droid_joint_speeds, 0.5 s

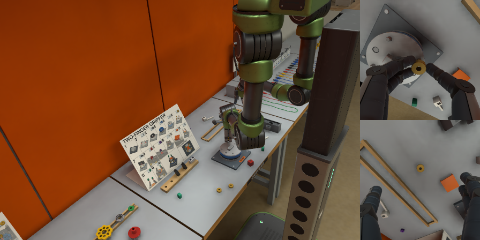R joints 17 -11 98 -11 -49 -163, 438 -346 936, -1 0 -100, -87 50 0, 126, tips 0 -75 145, 12 74 146, -12 74 146. L joints -44 -2 82 12 -41 162, 375 -90 893, 0 -1 -100, 55 -84 1, 17, tips 0 17 145, 12 -16 146, -12 -17 146. Torso joints 844. Base. Camera -292 983 1883, 57 -60 -56, -76 -64 -10

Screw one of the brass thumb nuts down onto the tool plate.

[0.00, 0.00, 0.00, 0.00, 0.00, 0.00, 0.00, 0.000, 0.000, 0.000, 0.000, 0.000, 0.000, 0.000, 0.000, 0.000, -0.01, 0.04, -0.09, -0.03, 0.01, 0.02, 0.98, 0.000, 0.000, 0.000, 0.000, 0.000, 0.000, 0.000, 0.000, 0.000, 0.000, 0.000, 0.000, 0.000]
